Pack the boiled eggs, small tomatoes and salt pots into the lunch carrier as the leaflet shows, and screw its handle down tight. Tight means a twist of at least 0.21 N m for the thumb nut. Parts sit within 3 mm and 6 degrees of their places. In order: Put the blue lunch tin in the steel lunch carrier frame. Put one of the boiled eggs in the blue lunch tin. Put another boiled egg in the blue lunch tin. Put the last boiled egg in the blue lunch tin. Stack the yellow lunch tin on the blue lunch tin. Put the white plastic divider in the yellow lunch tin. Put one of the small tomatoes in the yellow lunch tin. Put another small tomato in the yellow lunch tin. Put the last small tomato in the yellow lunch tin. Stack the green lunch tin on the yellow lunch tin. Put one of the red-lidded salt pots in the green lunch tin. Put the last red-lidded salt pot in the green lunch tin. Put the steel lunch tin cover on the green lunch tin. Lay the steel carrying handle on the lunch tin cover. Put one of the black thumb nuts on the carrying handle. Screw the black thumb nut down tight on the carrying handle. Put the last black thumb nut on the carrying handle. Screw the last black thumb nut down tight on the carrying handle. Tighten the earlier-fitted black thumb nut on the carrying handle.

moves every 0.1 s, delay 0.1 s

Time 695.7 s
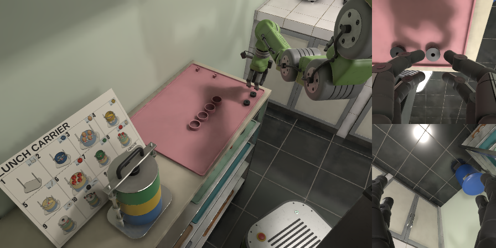C547 R667670517499600500401499488126t518426647i518574647m482574647r482426647e669626442 L573702497500600499555501584026t519521647i518479647m482479647r482521647e580625421

hold
L499499499
L499501499
L500508498500501500500
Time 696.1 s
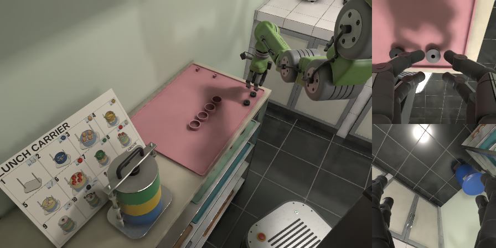C547 R668670517499600500401499488126t518426647i518574647m482574647r482426647e669626442 L573702497500600500555500584026t519521647i518479647m482479647r482521647e580625421

L501516497
L501521497
L499522497
L499517498
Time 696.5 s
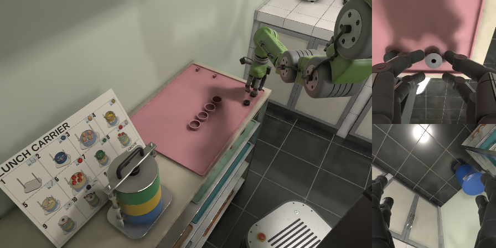C547 R667670517499600500401499488126t518426647i518574647m482574647r482426647e668626442 L573709497500600500556501583026t519521647i518479647m482479647r482521647e580626422

L500512498
L500505499
hold
hold
